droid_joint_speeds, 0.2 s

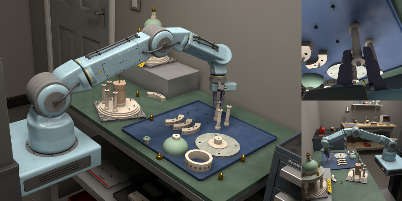R joints 9 66 3 49 -36 82 -87, 733 -131 81, -9 -15 -98, 87 -50 0, 18. Torso joints 530. Camera -429 -1001 729, 61 67 -42, 75 -66 5

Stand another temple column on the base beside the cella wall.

[-0.03, -0.19, -0.02, 0.07, -0.03, 0.15, -0.06, 1.00, 0.000]
